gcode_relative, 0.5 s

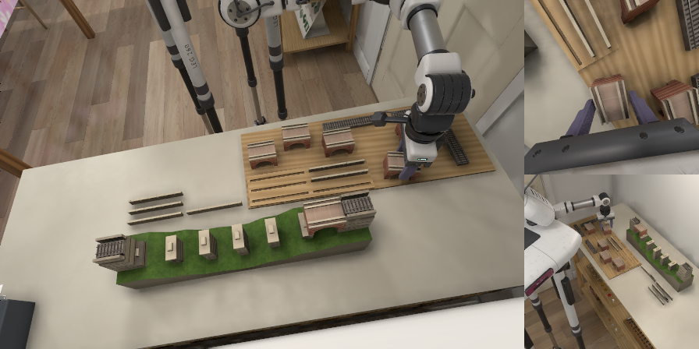R 770 104 49, 1 0 -100, -77 64 0, 60. Base. Camera 932 -302 670, -46 16 -87, 52 85 -12

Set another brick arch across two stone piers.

G91 G1 X0.1 Y-0.1 Z-0.5 A0.0 B0.0 C0.0 S56.1
